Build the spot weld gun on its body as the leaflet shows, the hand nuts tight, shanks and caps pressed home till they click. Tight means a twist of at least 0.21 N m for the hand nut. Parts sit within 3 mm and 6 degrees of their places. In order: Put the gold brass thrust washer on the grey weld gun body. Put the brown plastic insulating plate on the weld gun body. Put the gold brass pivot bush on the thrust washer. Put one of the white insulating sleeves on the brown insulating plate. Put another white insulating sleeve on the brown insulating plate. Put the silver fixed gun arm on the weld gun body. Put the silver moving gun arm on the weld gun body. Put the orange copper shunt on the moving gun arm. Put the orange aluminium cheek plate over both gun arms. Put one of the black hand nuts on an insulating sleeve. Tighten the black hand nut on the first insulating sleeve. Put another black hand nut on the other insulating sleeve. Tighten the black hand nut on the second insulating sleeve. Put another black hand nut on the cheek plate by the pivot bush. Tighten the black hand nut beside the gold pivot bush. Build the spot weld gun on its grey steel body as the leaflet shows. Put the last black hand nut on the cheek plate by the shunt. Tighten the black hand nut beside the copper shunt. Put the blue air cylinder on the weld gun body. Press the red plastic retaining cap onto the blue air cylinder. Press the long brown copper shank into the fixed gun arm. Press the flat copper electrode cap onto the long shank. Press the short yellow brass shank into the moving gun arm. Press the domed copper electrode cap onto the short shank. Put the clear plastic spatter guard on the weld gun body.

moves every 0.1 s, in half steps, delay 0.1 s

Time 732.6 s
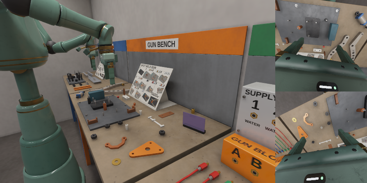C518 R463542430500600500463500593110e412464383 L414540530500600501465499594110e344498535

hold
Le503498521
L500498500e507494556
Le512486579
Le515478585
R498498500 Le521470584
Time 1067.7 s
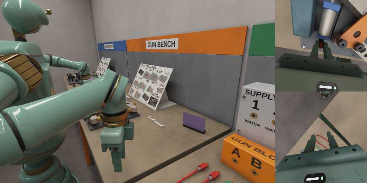C518 R481580340499600500509500600039e432528287 L398591528501600499547499411016e328520542

hold
L498498500500500500515
L498498500500500500511
hold
hold
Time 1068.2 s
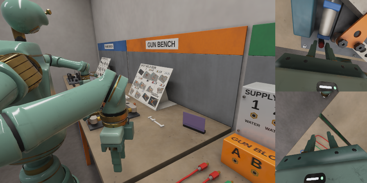C518 R481580340499600500509500600039e432528287 L398591528501600499547499412027e328520541

hold
L498500500
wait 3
L500474500
L507450505500498500514
L537450522509492495500
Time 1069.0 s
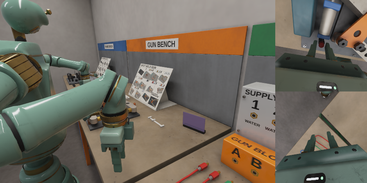C518 R481580340499600500509500600039e432528287 L398587528501600499547499412027e327519541

L569464537522484491500
L590480548533476483500
L599494554540472476500
L601500554543470470500
L601502554544468466500e574512506
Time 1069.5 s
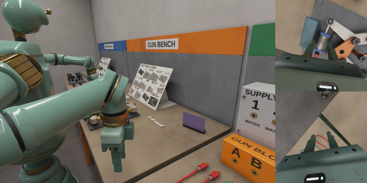C518 R481580340499600500509500600039e432528287 L418581540512596525564512424041e344521545

L601502554542470462500e573514501
L599504554541472460500
L595510551541474460500
L591516551539476458500
L582528547535482459500
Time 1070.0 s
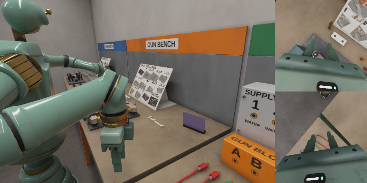C518 R481580340500600500509500600039e432528287 L442582554527575560584512447041e361525544

L570538543528486466500
L546542531518492478500
L523540522
L510536516503502496500
L506530513502502498500e511508494
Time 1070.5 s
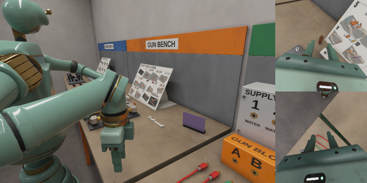C518 R481580340499600500509500600039e432528287 L458591564534554577591501459041e374536540

L503518509
hold
hold
L498500500
hold
L500500500
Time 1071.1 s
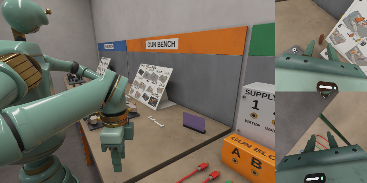C518 R481580340499600500509500600039e432528287 L458595566535553577591501458041e375537539

hold
hold
L508508513
L516516529
L517522535
L515524535
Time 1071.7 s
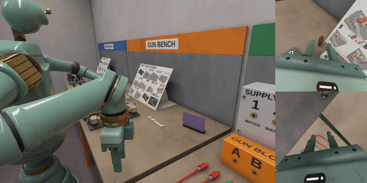C518 R481580340499600500509500600039e432528287 L461598570535553577591501458041e377537538

L512518528
L507510517
L503504507
hold
hold
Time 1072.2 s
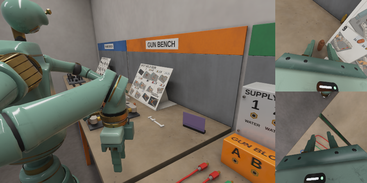C518 R481580340499600500509500600039e432528287 L463601575535553577591501458041e380539536

L500500500498500500460
L500500500498498500460
L500498500500498500475
hold
hold
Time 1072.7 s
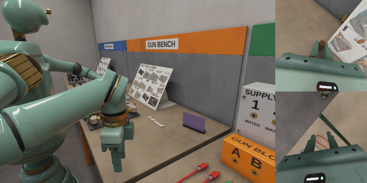C518 R481580340499600500509500600039e432528287 L463602575535554577591500459016e380539536

hold
L498470498
L500442490498502502500
L504428462492502511500
L509430433487502520500e514456504
L513448407479506529500
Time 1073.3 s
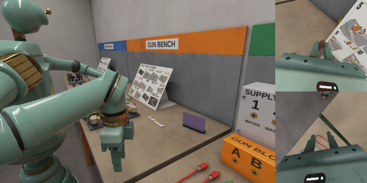C518 R481580340499600500509500600039e432528287 L464588568532560573590505457016e379532538

L517468393472508536500
L516486383467508539500
L517496381467510539500
L513502381468512537500
L509502380466512535500
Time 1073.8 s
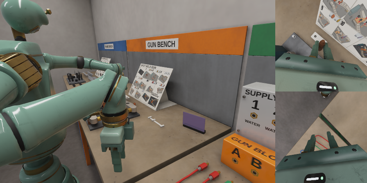C518 R481580340499600500509500600039e432528287 L468585538513585551582520446016e393527532

L501504379466512535500
L495504378464512535500
L489504377464512533500
L483502378462514533500
L475502379461514532500
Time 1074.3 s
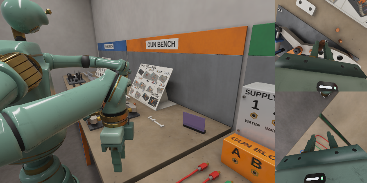C518 R481580340499600500509500600039e432528287 L467587506489597521567523430016e407525522

L469500378461514530500
L464498379461514528500
L460496380459514528500
L460500380457512526500
L460506382458512524500
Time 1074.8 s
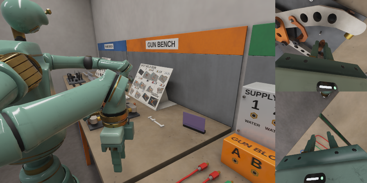C518 R481580340499600500509500600039e432528287 L459587477468594492554512417016e412527515

L459520390464510521500
L461532403473508514500
L468542432485504508500
L478544462
L483540481498500502500e497524495
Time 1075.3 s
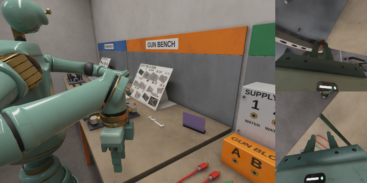C518 R481580340499600500509500600039e432528287 L449596453454585474548498412016e415539507

L485532490
L491518494
hold
hold
hold
hold
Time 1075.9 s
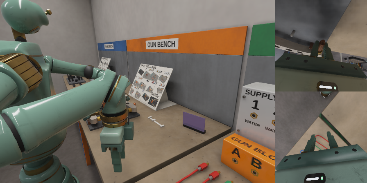C518 R481580340499600500509500600039e432528287 L447600451454585473548498412016e414542507

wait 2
L500500500
L500502500
L498502498
L496500497
L494500497
L492500497
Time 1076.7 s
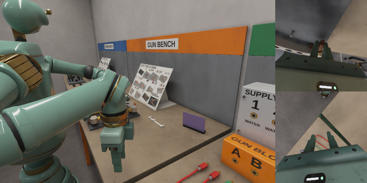C518 R481580340499600500509500600039e432528287 L447601451454585473548498412016e414542507

L488498496
L488498496
L488500496
L488498496500500500500
L488498496
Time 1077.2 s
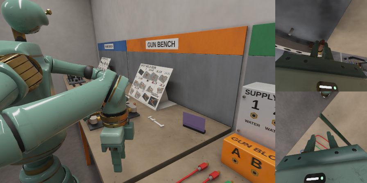C518 R481580340499600500509500600039e432528287 L445601450454585473548498412016e413542508

L488498496
L486498496
L488498496
L489498494
L487500494
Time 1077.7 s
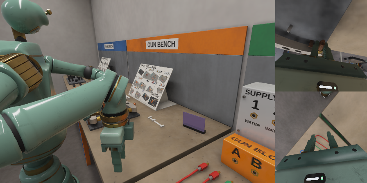C518 R481580340499600500509500600039e432528287 L443601448455585473548498412016e412543509

L483500493
L479500491
L496498499
hold
hold
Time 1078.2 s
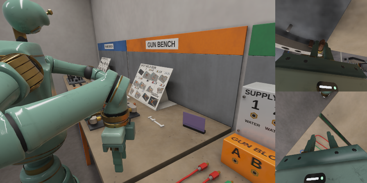C518 R481580340499600500509500600039e432528287 L442601448455585473548498412017e412543509

hold
hold
hold
L496500499500500500515
L496500499500500500511
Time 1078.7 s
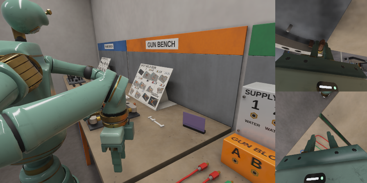C518 R481580340499600500509500600039e432528287 L442601448455585473548498412021e412543509

hold
hold
hold
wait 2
R500494524500498500500 L507476505
R504490551500494500500 L519450511
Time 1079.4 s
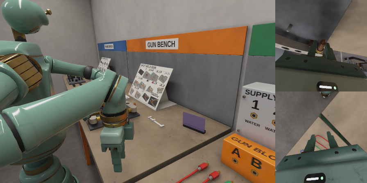C518 R481580340499600500509500600039e432528287 L442600448454585473548498412027e412543509

R504486578500484500500 L529430523500498500500
R498484593500474500500 L534424532500494500512
R492482600500470500500 L538442553507476493500
R486480599502468500500 L539470573514456488500
R477478598502468500500 L538490583515440484500
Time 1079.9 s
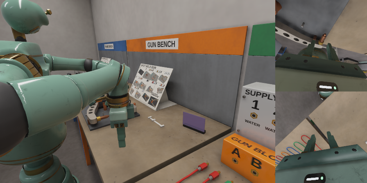C518 R480576365499600499486501599039e456516298 L452584460464588471563500422039e411530516

R469478596500468500500 L534498580513432484500
R461478593502468500500 L532502578508428485500
R455478592502468500500e564444585 L530502578504428485500
R452480590502470500500 L529500575498428486500
R449480583500472500500 L529500573492428487500
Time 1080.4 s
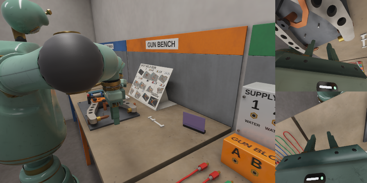C518 R471571388500600499461501592039e472506315 L460584480495593464595494470039e399529528

R453484566502480500500 L531504576488428488500
R462490547502490500500 L532504578484430487500
R478494523 L533504576478430488500
L532504578473432492500e448514520
R500498500 L532506578469434493500e455516513
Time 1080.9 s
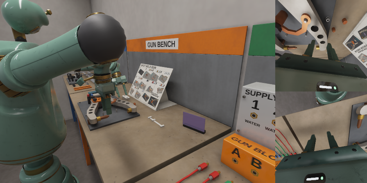C518 R462568401500600499450501587039e480498333 L468585501530586459592485537039e382533537

L535510576465438492500e462522508
L537524577467448493500
L535538572471460493500
L528544539483476495500
L520548503
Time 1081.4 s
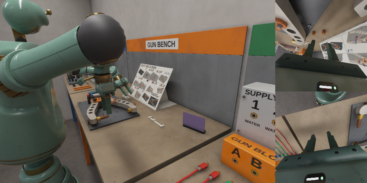C518 R462568401500600499450501587039e480498333 L478593521556571457563498578039e376541537

L516542486
L512536486
L505520493
hold
hold
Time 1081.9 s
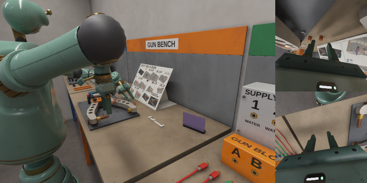C518 R462568401500600499450501587039e480498333 L480600519556571457562498578039e379546534

hold
hold
L509512491
L519522481
L524528477
L523528479
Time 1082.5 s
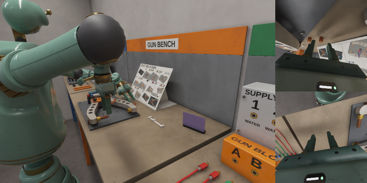C518 R462568401500600499450501587039e480498333 L483603517556571457562498578039e383548532

L519522485
L512514490
L505506497500500500500
hold
hold
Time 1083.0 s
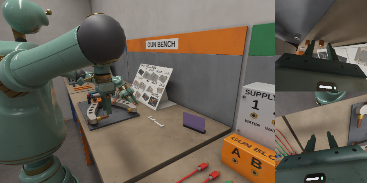C518 R462568401500600499450501587039e480498333 L487608514556571457562498578039e387550529

L500498500500500500460
hold
hold
hold
hold
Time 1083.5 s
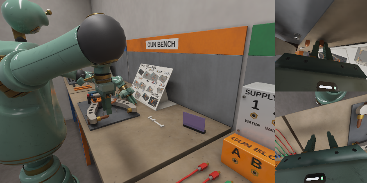C518 R462568401500600499450500587039e480498333 L487608514556571457563498578015e387550529

hold
L498474498500500502500
L495446493497498508500
L487428482492492527500e511440520
L477422466484486548500e528424513
L468430448484482560500e538424502
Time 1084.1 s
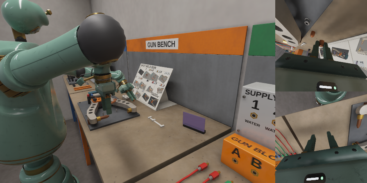C518 R462568401500600499450501587039e480498333 L484594510545577455556515581015e388539532

L462448433486480567500e542434490
L457466424487478567500
L454482418489478567500
L455496414493478570500
L457504414497478570500
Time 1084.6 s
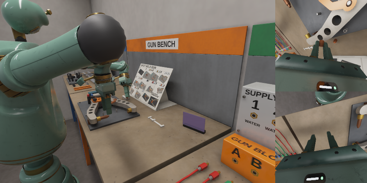C518 R462568401500600499450501587039e480498333 L473587490504587451518547586015e401526527

L459510415501476569500e559500445
L459514415504476567500e554524440
L456514416506478568500e549536435
L456512418510480566500e545540430
L456516416511482560500e535544433
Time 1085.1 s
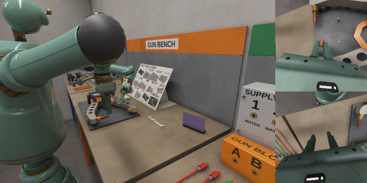C518 R462568401500600499450501587039e480498333 L462590468461578451470540587015e414532511

L456524420510486550500e523550441
L462528443507492531500e506550464
L471532467e492544487
L478532482e488532498
L483530489500498500500e490524500
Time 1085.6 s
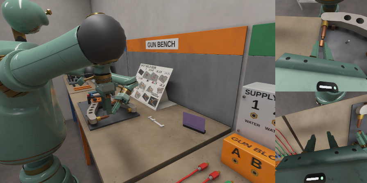C518 R462568401500600499450501587039e480498333 L453598455446569451456526586015e416543503

L491518494e498514502
hold
hold
L500498500500500500500
hold
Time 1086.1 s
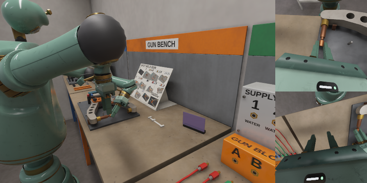C518 R462568401500600499450500587039e480498333 L452600454446569451455526586015e415545503

hold
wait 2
L500498500500502500500
hold
L500498500
L496498499
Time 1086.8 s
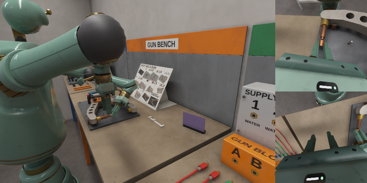C518 R462568401500600499450500587039e480498333 L452600454446569451456526586015e415545503

L492498497
L490498496
L491500494
L491500494
L491498494
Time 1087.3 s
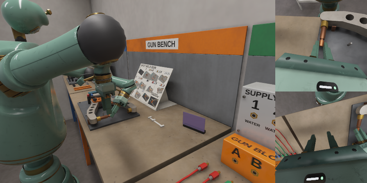C518 R462568401500600499450500587039e480498333 L451600453446569452456526586015e414545504

L491498494
L491498494
L487498492
L483498491
L496498499500500500500
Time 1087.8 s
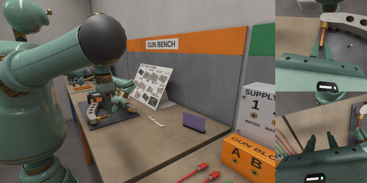C518 R462568401500600499450500587039e480498333 L450600453447569452456526586015e413545506

L496498497
hold
L496498497498502502500
hold
hold
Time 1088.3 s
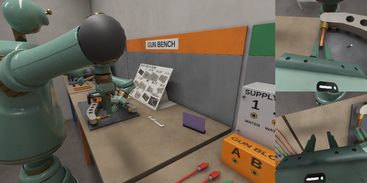C518 R462568401500600499450500587039e480498333 L450600453446569451456526586015e414545506

L498498500500500500500
hold
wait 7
L498498500500500500514
L498498500500500500511
hold
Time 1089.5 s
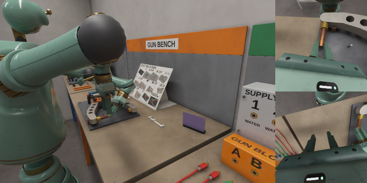C518 R462568401500600499450500587039e480498333 L450600453446569451456526586028e414545506

L500500500
hold
hold
R505492481 L507482507500500502500
R511484457 L514464514502500498500
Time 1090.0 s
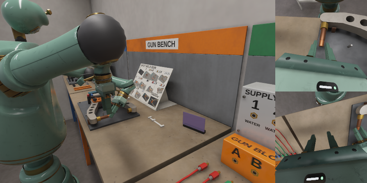C518 R463567400500600499450501587039e479498331 L450598453446569451456526586026e414544505

R518476436 L518456517515500484500
R524470423 L518456517529502468500
R525466415 L516456515539502456500
R524466413 L512456512544500450500
R524466415 L509458509544498450500
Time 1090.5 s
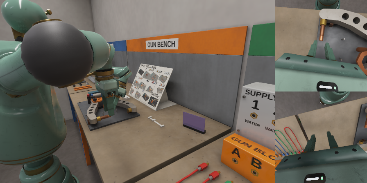C518 R468560382500600500450500587039e469503312 L455588457466589471462515591026e413535512

R523466421 L507458507542500454500
R518474434 L506462503534500463500e501454506
R514482452 L502466500524500473500
R508490475 L500480500512500488500
hold
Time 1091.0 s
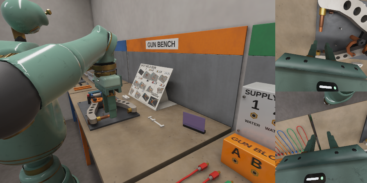C518 R473554365500600500450500587039e454514297 L456578458499600501464499593026e412521516

L500500500500500500500
L500500500
hold
hold
hold
B500502499
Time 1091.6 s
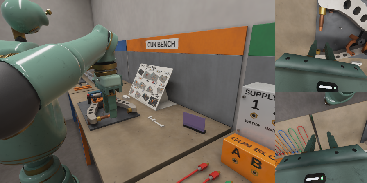C518 R474554365500600499450500587039e454514297 L456578458500600501464499593026e413520516

B501509495
B502518491
B503528486
B504537481
B505545476
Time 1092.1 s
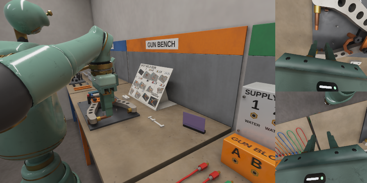C518 R469554369500600499453500588039e449514301 L454578464500600501467499594026e413520521

B505551473
B506557470
B507562468
B508566466
R500498502 B508567465
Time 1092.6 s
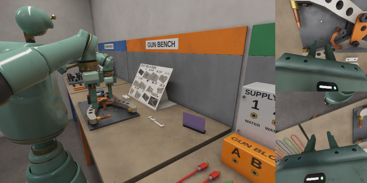C518 R452554389500600499464500593039e422514325 L449578484500600501478499598026e415520548

B508567465
B508565466
B507562468
B506558470
B506552473
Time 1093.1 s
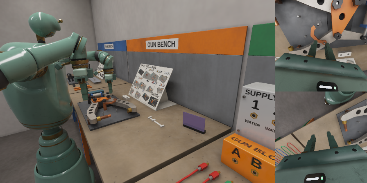C518 R437553411500600499476501597039e400514351 L446578506500600501491499600026e420520573

B505545477
B504537481
B503528485
B502518490
B501509496
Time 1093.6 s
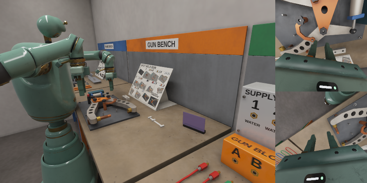C518 R430553424500600499482501598039e389514366 L446578518500600501497499600026e424520586

hold
hold
hold
hold
L504504529500508498503
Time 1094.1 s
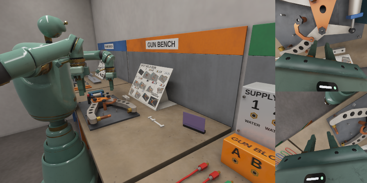C518 R430553424500600499482501598039e389514366 L446578518500600501497499600026e424520587

L507508558501518494500
L510512578502538486495
L515512583505558479500
L518510580510568477500
L517508573514570476500
